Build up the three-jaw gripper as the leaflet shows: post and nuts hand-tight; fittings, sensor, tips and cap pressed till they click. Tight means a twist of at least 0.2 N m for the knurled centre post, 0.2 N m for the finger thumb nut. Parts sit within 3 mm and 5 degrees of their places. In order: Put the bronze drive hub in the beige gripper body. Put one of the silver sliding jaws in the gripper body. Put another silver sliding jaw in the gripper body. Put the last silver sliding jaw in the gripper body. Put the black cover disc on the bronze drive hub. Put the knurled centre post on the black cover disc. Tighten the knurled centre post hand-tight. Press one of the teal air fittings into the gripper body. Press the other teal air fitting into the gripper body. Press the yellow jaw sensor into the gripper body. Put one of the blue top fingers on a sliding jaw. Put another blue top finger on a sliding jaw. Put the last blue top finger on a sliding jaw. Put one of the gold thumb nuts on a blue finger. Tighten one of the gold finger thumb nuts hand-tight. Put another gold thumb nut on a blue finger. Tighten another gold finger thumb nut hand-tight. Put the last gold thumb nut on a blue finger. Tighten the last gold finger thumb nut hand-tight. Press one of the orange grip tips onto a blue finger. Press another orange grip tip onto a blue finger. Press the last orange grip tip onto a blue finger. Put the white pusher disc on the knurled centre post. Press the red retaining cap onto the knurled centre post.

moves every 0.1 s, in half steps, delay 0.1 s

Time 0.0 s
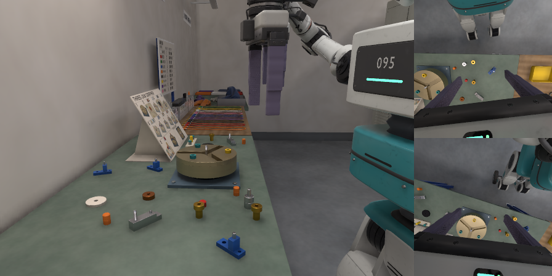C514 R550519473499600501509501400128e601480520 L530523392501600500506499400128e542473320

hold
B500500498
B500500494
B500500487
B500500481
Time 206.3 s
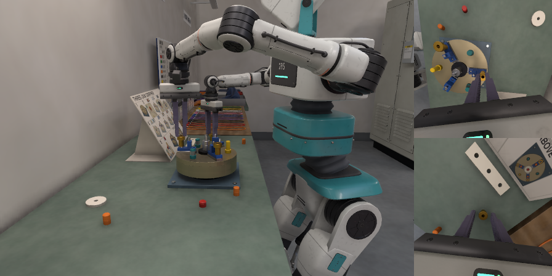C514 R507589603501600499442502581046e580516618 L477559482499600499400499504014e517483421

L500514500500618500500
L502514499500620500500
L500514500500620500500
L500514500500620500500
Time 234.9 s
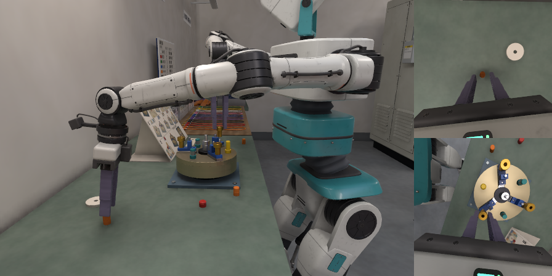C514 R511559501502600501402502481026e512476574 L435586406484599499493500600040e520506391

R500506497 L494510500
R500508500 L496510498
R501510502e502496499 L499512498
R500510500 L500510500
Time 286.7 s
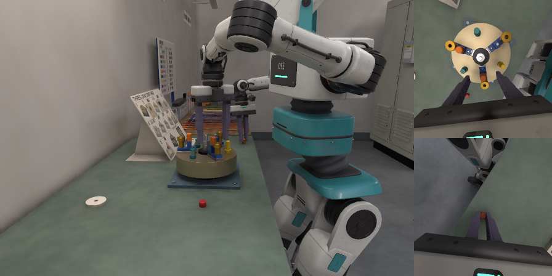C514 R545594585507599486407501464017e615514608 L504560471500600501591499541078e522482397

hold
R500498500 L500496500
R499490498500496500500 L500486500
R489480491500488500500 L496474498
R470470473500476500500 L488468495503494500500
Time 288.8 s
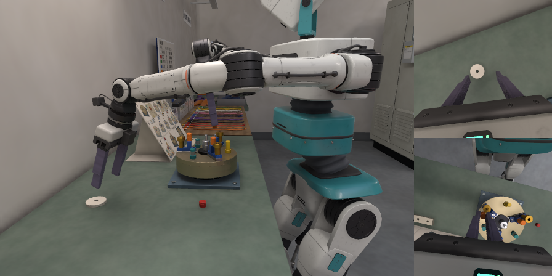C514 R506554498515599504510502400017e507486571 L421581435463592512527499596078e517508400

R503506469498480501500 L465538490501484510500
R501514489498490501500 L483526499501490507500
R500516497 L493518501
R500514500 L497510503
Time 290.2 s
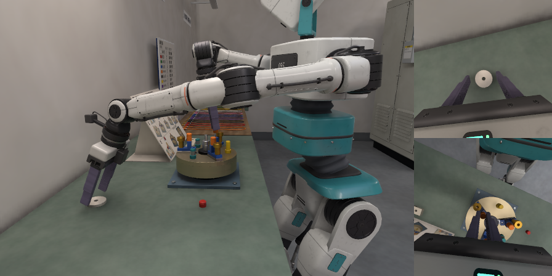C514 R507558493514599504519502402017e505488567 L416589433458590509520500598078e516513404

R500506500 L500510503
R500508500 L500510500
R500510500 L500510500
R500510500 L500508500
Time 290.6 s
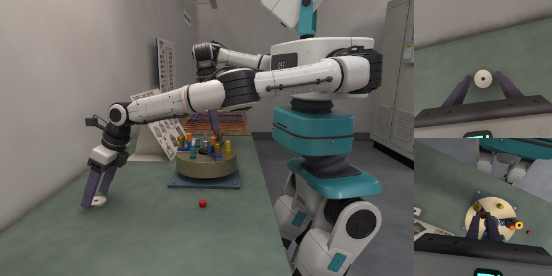C514 R507559494514599504519502402017e505487567 L416591433458590509520499598078e516514405

R500512500
R502512499
R502514499
R502516499
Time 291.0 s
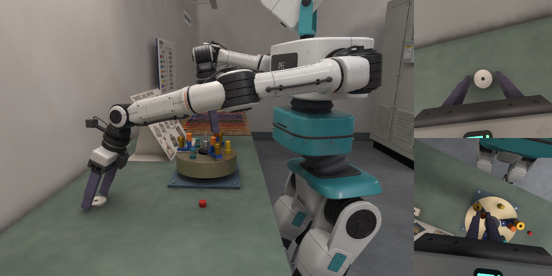C514 R507561494514599505519502402017e505488567 L416592434458590509520500598078e516515405

R502518499
R502518499
R502518499
R500522500
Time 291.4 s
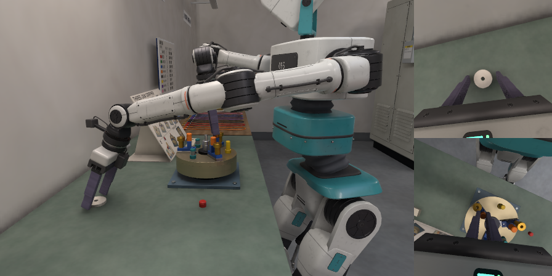C514 R507562494514599505519502402017e504489566 L417592434458590509520500598078e516515405

R500500500
hold
hold
hold
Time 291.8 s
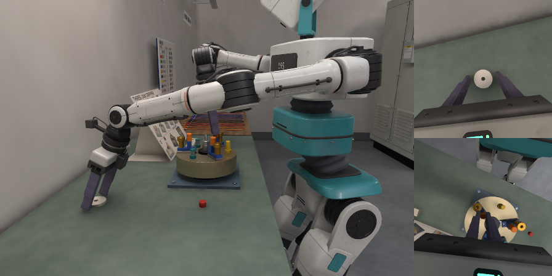C514 R507562494514599504519502402017e504489567 L416592434458590509520500598078e516515405

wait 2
R502500499500500500540 L500500500500500500460
R502500499500500500540 L500500500500500500460
R500500500500500500540 L500500500500500500460
R500500500500500500540 L500500500500500500460
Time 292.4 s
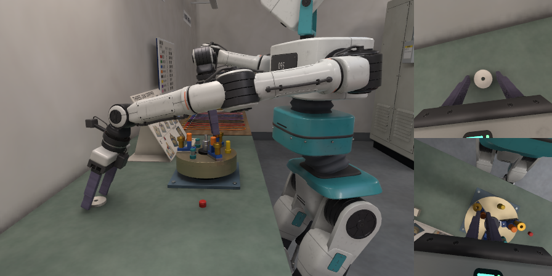C514 R507562494514599504519502402017e504489567 L416592434458590509520500598063e516515405

R500500500500500500540 L500500500500500500490
R500500500500500500528 L500500500500500500490
L500500500500500500490
hold
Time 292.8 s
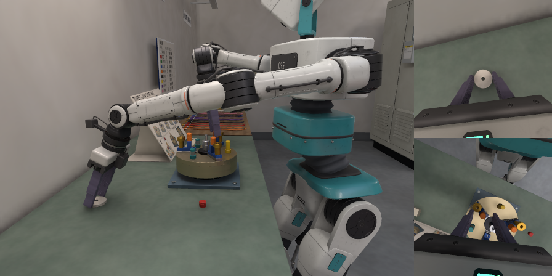C514 R507562494514599504519502402057e504489567 L416592433458590509520500598055e516515405

hold
hold
R500498500 L501498502500502500500
R500490500 L504490502500504500500
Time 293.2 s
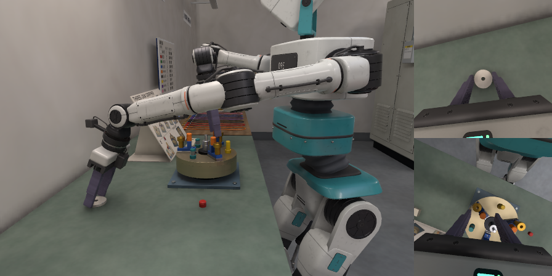C514 R507562494514599504519502402070e504489567 L416592434458590509520500598055e516515405

R500480500 L514478501500512500500
R500472500500502500500 L538470505500526500500
R498468507500504500500 L567462511500536500500
R494466521500510503500 L593452521502544499500
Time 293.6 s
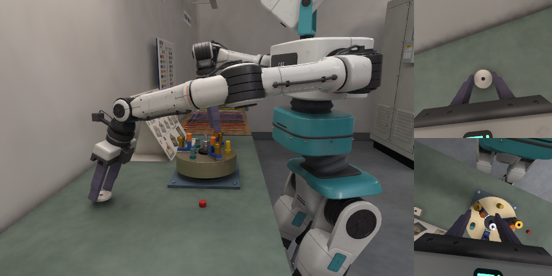C514 R507557494514599504518502402070e505487567 L422587435459590514533500594055e518511398

R490466537500516506500 L610446531500548497500
R485464554500520506500 L616446541500548497500
R481460568500522506500 L614448548500548497500
R479458578500524506500e547486571 L609450555500548497500
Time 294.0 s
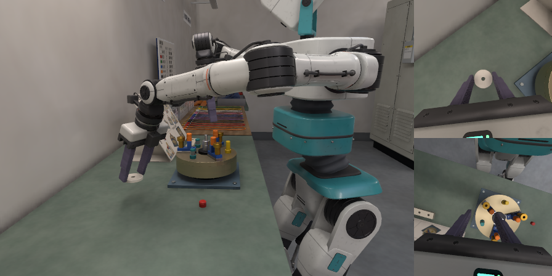C514 R504549503511599502505501400070e509485575 L446575442466590527563501578055e527504378

R477458585501524507500 L607450559500548497500
R477458585501524507500 L604450564500548497500e516476484
R477462582502524506500 L599448571500548497500e504472499
R478466573502522506500 L597452578500548497500
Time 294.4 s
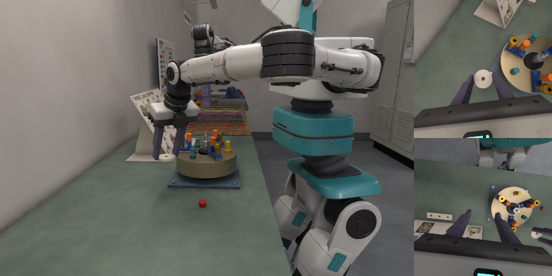C514 R499540521506600500487500401070e520483591 L469564456477590537586501551055e533498372

R482472562502518506500 L594452583502548499500
R486480548504514505500 L589454587502550499500
R491488536503512503500 L578458586500548497500
R492492525503510503500 L561468579500544497500
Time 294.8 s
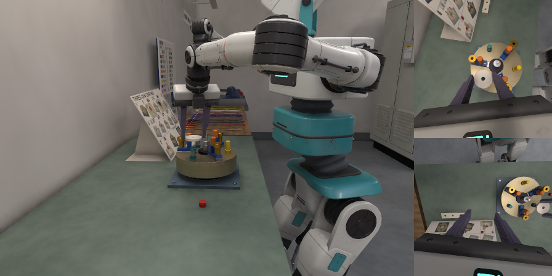C514 R496535534502600501474501403070e528484599 L490554474492590543599500517055e530494375

R494496518503508503500 L544480562502538499500
R496498511501506502500 L528496539502530499500
R498500507501504502500 L512506521500518500500
R498502504501504502500 L505512509500508500500
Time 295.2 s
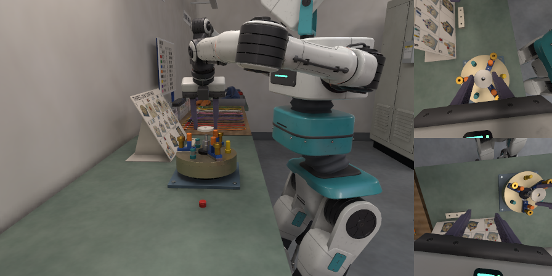C514 R494534538500600501469501405070e530485601 L499551485504590543600499491055e524493385

R500504503 L501514502
L499512498
L499506498
hold
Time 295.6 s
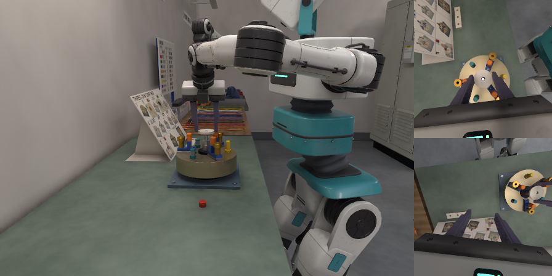C514 R494534538500600502467502405070e531485601 L499553486505590543599500489055e524495386

hold
hold
L500500500
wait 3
L498500501
L497502500
L497506500
L500510500
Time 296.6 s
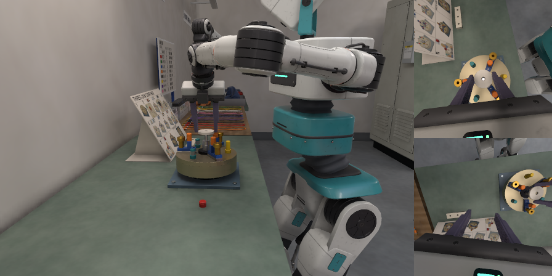C514 R494534538500600502467502405070e531485601 L499554486505590543599500489055e523495386

L501510502
L501510502
L500512500
L498514501
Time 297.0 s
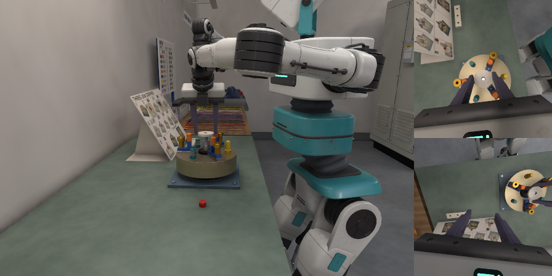C514 R494534538500600502467502405070e531485601 L499555486505590543599500489055e523496386

L498510501
L500510500
L500512500
L500512500
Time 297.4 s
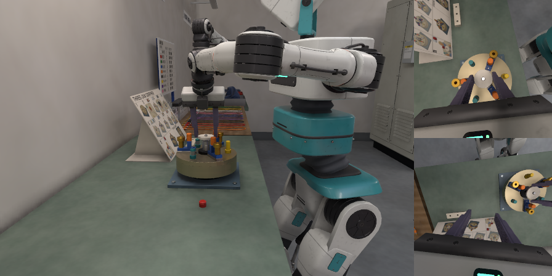C514 R494534538500600502467502405070e531485601 L499558486505590543599500489055e523497386

L500510500e500500500
L500508500e500498500
L500508500e500500500
L500508500500500500500
